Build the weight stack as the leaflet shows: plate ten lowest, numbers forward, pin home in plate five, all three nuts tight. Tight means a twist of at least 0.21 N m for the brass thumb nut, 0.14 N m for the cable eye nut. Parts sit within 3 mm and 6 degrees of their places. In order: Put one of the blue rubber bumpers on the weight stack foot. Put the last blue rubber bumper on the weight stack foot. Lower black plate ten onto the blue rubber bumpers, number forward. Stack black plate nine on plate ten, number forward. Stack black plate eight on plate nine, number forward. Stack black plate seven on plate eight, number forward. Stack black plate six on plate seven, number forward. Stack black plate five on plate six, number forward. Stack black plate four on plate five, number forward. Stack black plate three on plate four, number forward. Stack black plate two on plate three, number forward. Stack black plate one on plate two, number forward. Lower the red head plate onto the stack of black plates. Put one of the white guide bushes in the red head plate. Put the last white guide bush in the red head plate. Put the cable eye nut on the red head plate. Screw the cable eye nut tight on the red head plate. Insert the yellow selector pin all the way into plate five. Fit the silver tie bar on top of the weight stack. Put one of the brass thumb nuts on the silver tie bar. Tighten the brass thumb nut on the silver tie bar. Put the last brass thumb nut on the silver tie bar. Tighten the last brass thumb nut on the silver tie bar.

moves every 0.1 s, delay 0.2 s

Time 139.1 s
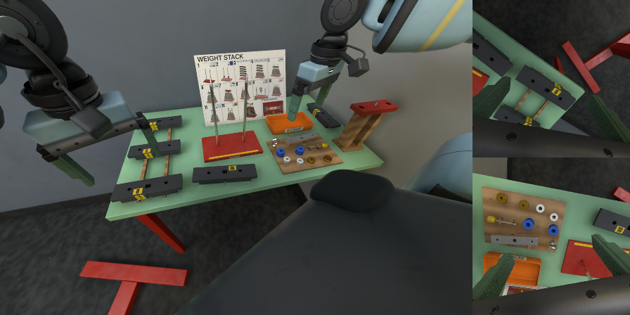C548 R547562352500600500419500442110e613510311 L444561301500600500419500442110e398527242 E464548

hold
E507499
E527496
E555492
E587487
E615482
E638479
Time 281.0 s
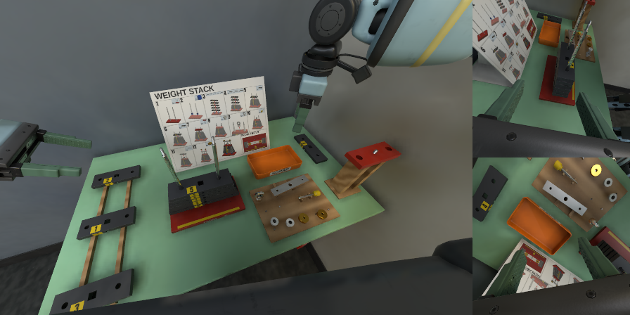C549 R542568344500600500463500407074e600512294 L414566310581553526531500405074e353543221 E493549

R526523523501519500500e503512503
R527525522501519500500
R527526523500519500500
R527528523500518499500
R527529524500518499500
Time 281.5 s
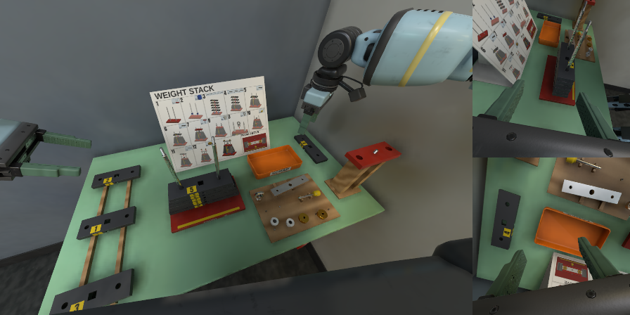C549 R557582357500600500433500426074e603519295 L414566310581553526531500405074e353543220 E493549

R529530526501519500500
R530531528501519500500
R530533527500517500500e483523512
R527533523500515500500e481523512
R519528517501510500500
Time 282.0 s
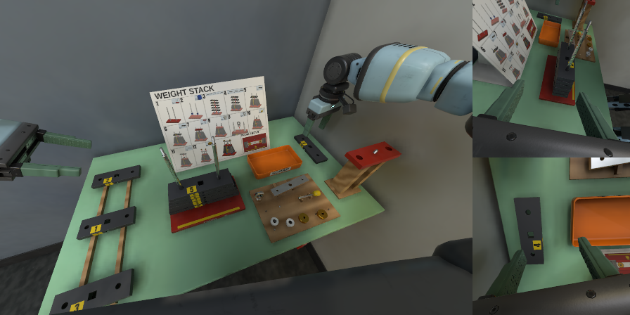C549 R573598371500600500411500454074e599530299 L414566310581553526531500405074e353543221 E493549

R510522510501505500500
R504512504
R501505501
hold
hold
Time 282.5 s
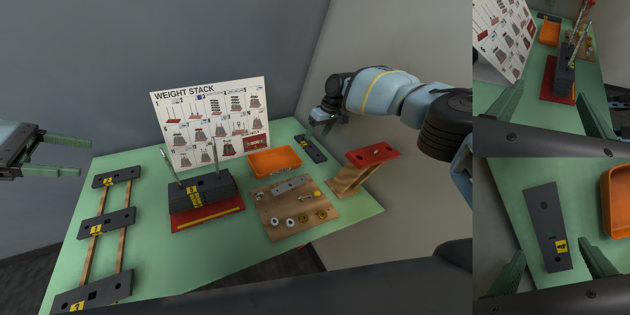C549 R582611378500600499405499470074e592540304 L414566310581553526531500405074e353543220 E493549

R499507500
R500516500
R500524500
R499527500
R499525500
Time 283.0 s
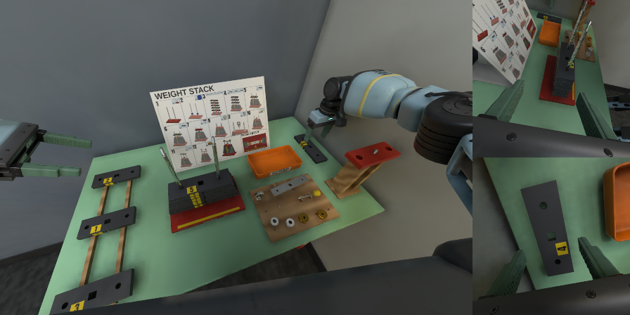C549 R582614378500600500405500469074e592542304 L414566310581553526531500405074e353543221 E493549

R501519500
R501514500
R500512500
R499507500
hold
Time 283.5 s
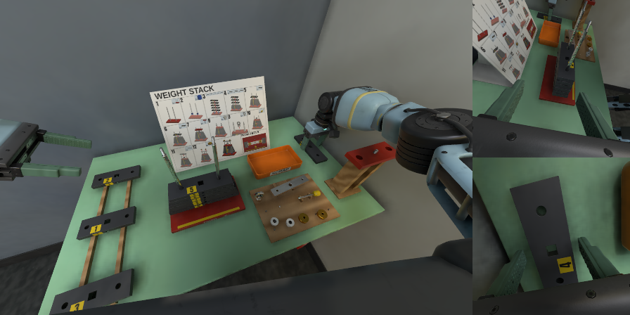C549 R582627378500600500405500469074e589550305 L414566310581553526531500405074e353543221 E493549

hold
R501500500
R501500500500500499460
R500500500500500500460
R499500500500500500460
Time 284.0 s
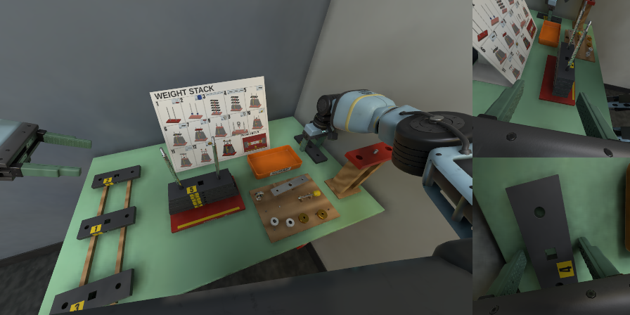C549 R582628378500600500405500469074e588551305 L414566310581553526531500405074e353543221 E493549

R500500500500500500460
R500500500500500500490
R500500500500500500490
R499494498500500500490
R496484494500499500500e513481497
R490475487500497500500
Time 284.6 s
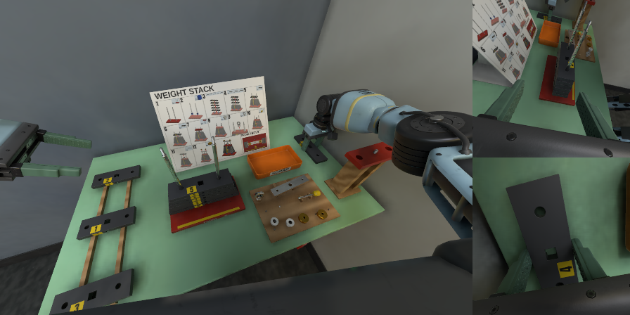C549 R582628378500600500405500469056e588551305 L414566310581553526531500405074e353543221 E493549

R482473478500495500500
R477474470500493500500
R473476466500492501500
R470479464500491501500
R475484469500492500500e512481491
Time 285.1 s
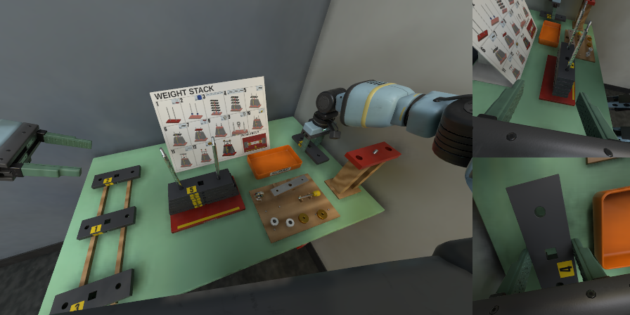C549 R575619369501600500407501463056e599539300 L414566310581553526531500405074e353543220 E493549

R482487479500494500500
R491492490
hold
hold
hold
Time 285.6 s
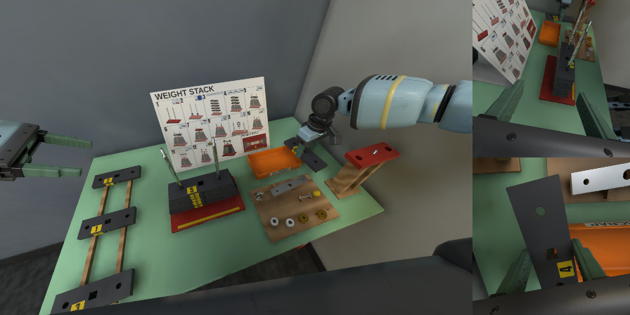C549 R564613355500600500412500452056e605531296 L414566310581553526531500405074e353543221 E493549

R499496500500499500500
hold
R496495495500499500500
R490493487500497500500
R483490477500494500500
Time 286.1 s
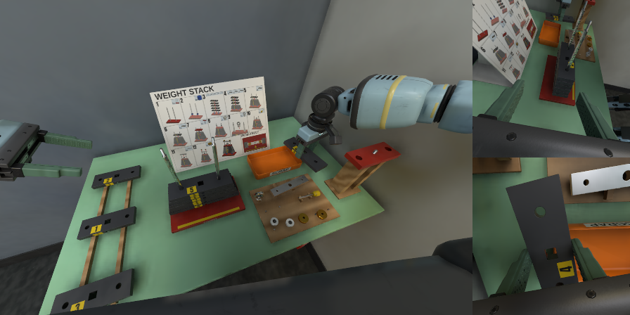C549 R564613355500600500413500451056e605531296 L414566310581553526531500405074e353543220 E493549

R477486468500491500500
R473484462500489500500e505487494
R471483459500488500500e501486496
R470483458500487500500e499486497
R470483458499485500500e496486499
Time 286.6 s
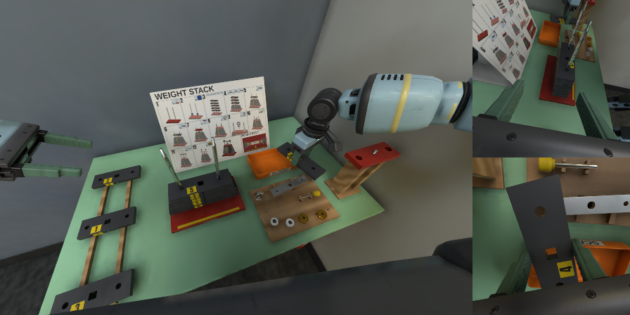C549 R554609342500600500420500440056e608527294 L414566310581553526531500405074e353543220 E493549

R471484458499484500500e493488501
R471486458500484500500e491488502
R469488459500483500500e487490505
R467489460500483500500e481490508
R465492461499483500500e474490511
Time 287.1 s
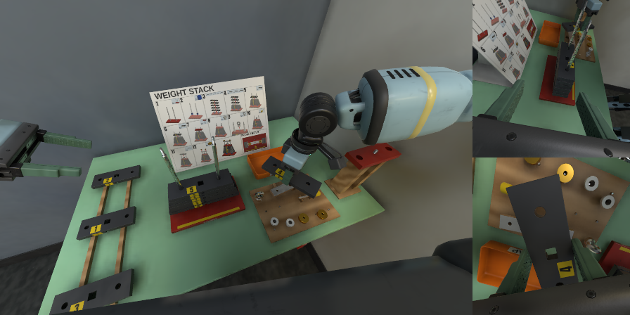C549 R540602322500600500437500422056e606520293 L414566310581553526531500405074e353543220 E493549

R463495462499483500500e467491513
R461499464500483500500e461495515
R459504467500483500500e455500516
R457508471500483500500e450502515
R456512473500484500500e447505513
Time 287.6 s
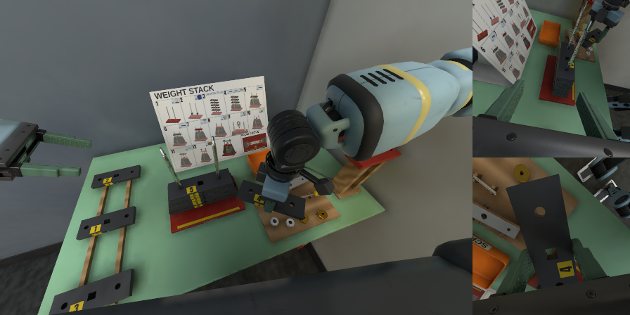C549 R519599299501600500468501405056e590516300 L414566310581553526531500405074e353543220 E493549

R456515476500485501500e447511510
R456517480500486501500e447512506
R457519482499487500500e448515503
R457521482500488500500e449519500
R462524484500489501500e455520498
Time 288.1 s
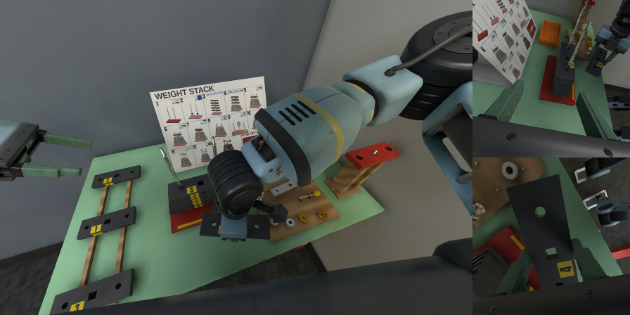C549 R495607285501600501497501400056e561520306 L414566310581553526531500405074e353543220 E493549

R473528489500492501500e466522497 Le500500500
R484526495500496501500e480519498
R494520499500498500500e490514499
R499514501e496511500
R501511500e498507500
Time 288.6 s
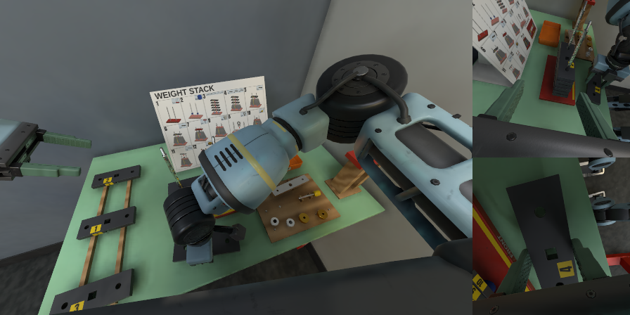C549 R478621278500600501514501401056e540532306 L414566310581553526531500405074e354542220 E493549

R501507500e499505500
Re500501500
hold
hold
hold
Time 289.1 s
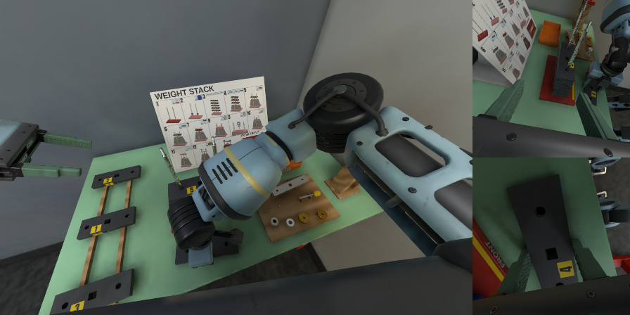C549 R477628278500600500515500401056e538536306 L414566310581553526531500405074e353542220 E493549

R500500500500500500518
hold
hold
hold
hold
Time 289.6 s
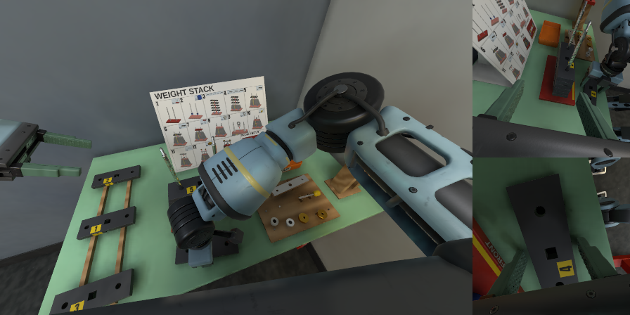C549 R477628278500600500515500401074e538536306 L414566310581553526531500405074e353542221 E493549

hold
R502489501 L511501493
R504477504 L523503486500501500500
R513469510e522476503 L533508481500502500500
R523466517e533474504 L539515478500503500500
R532469524e544477503 L542522476500503500500
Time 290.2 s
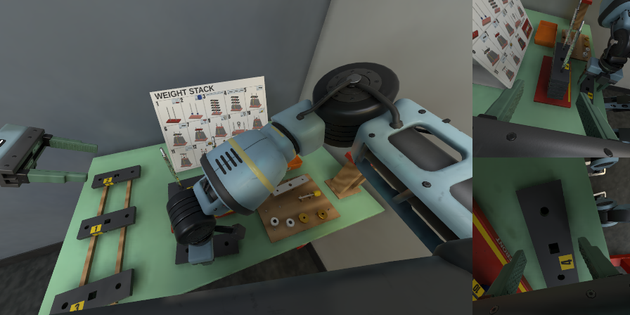C549 R479622279500600501515500401074e541533306 L421567306581553526530500405074e353542219 E493549

R537475527e549479501 L542525476500503500500
R539478527 L540529477500504500500
R538477528 L539531479500504500500
R537477527 L538534479500504500500
R537477527 L538534478500504500500
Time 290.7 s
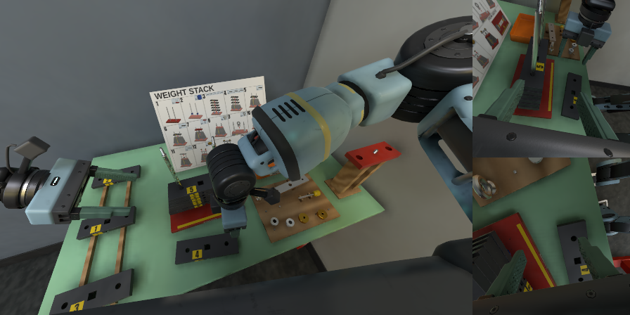C549 R497607293500600500515500401074e564521307 L443580294582553520524500403074e353544219 E493549

R537476527e543490487 L537535478500504500500
R537475527e541488484 L536537478500504500500
R537476527e538491483 L535536480500503500500
R534478524 L532534482500502500500
R526483519 L522529488500502500500
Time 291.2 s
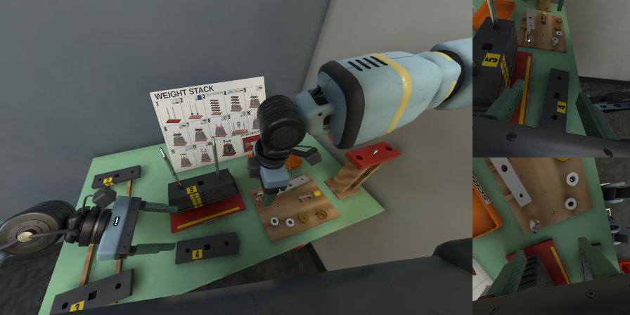C549 R518593307500600500515500401074e589516300 L463600282584553514517500401074e355552229 E493549

R518488514 L511522493
R509494507 L503513497
hold
hold
hold
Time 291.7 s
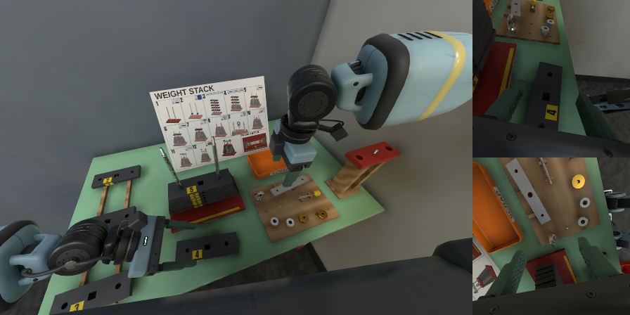C549 R528586315500600500515500401074e601515294 L472612277584553512514500401074e359559238 E493549

hold
hold
hold
L500499500
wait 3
L503512501
L506523502e507510511
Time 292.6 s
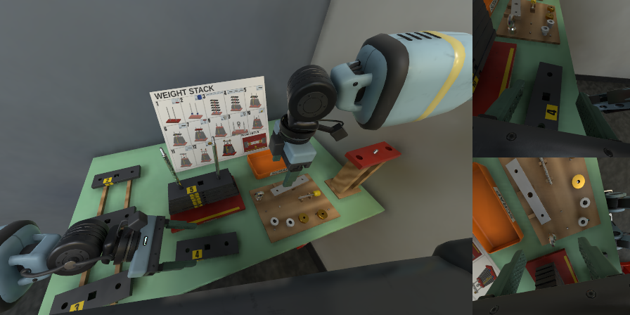C549 R528587315500600500515500401074e600515295 L472611277584553512514500401074e359559238 E493549

L507527502e508512513
L507526501500499500500e508513510
L506522500
L504517500
R500500500 L502510500
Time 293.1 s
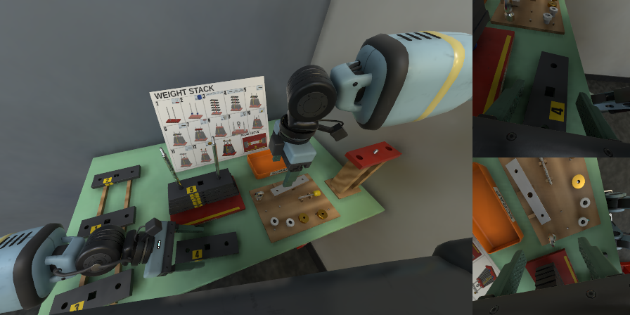C549 R528587315500600501515500401074e600515295 L475623278584553513515500401074e362565242 E493549

hold
hold
hold
L500500500500500500460
L500500500500500500460
L500500500500500500460
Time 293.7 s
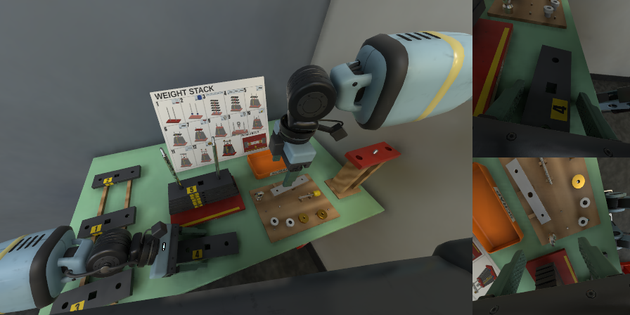C549 R528587315500600500515500401074e600515295 L476627278584553513515500401074e364568244 E493549

L500500500500500500460
L500500500500500500490
L500500500500500500490
L499495500500500500490
L499487500
R500500500 L499475502
L500466505500499499500
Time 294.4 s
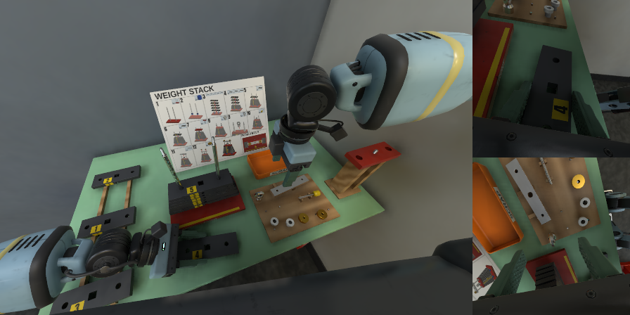C549 R528587315500600500515500401074e600515295 L475627278584553513515500401056e364567243 E493549

L500461507
L500461507501499499500
L500467506501498499500
L500476505e498489501
L500486503e500492502
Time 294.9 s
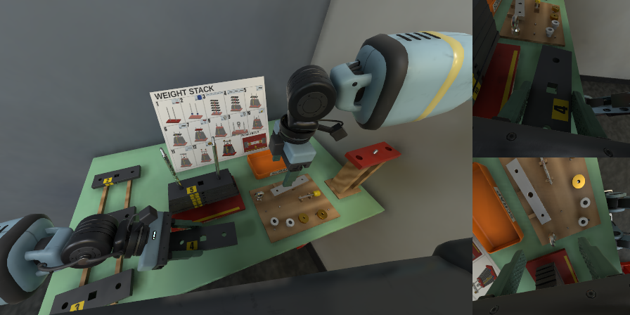C549 R528587315500600500515500401074e600515295 L475610280583554514517500401056e361561242 E493549

L500493501
hold
hold
hold
hold
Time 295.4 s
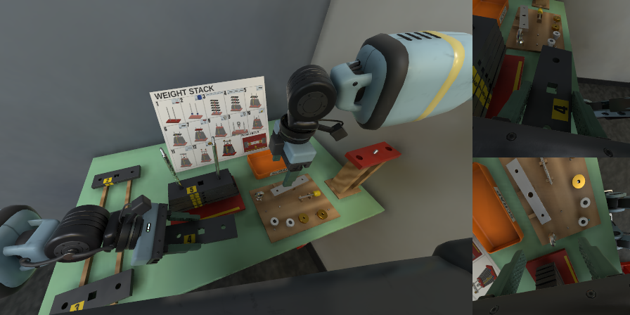C549 R528587315500600500515500401074e600515295 L475604282583554515518500402056e360557242 E493549

L500498500500500498500
L501498499
hold
hold
hold
L499488503500499499500
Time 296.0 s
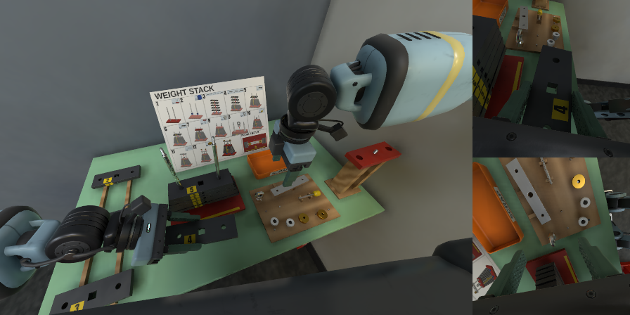C549 R528587315500600500515500401074e600515294 L475604282583553515518500402056e360558242 E493549

L498476507500498499500
L498463511501498499500
L499454514501498499500
L499450517500497499500
L499449517500496499500e501478506
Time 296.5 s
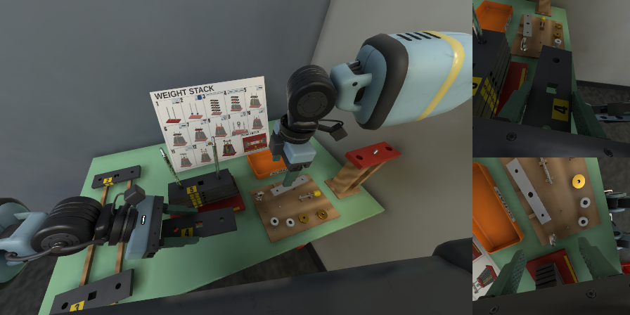C549 R528587315500600500515500401074e600515295 L474595285583553517520500402056e360554242 E493549

L499449517501496499500e502477507
L499449518501497499500e502479507
L497450520501497498500
L496451522501497498500
L496460528500497499500
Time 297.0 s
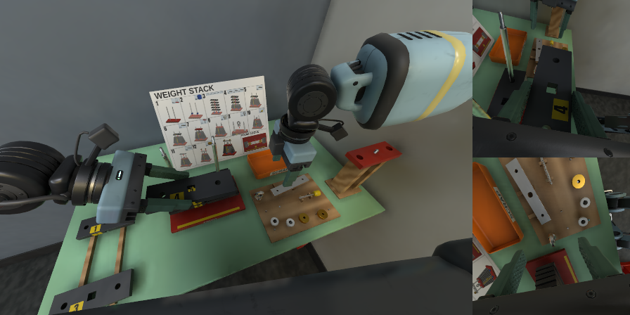C549 R528586315500600500515500401074e600515294 L473569294581554521526500403056e360543246 E493549

L496469535500497499500
L496487534
L496501527501498499500
L497510515
L498511504e500502499
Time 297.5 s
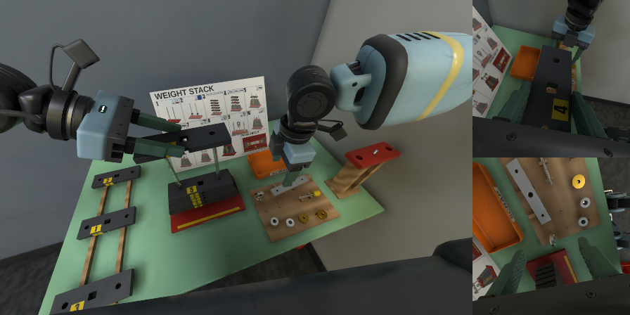C549 R528587315500600500515500401074e600515294 L471551310581554525530500405056e364538253 E493549

L498512499
L497510498
L498506498
hold
hold
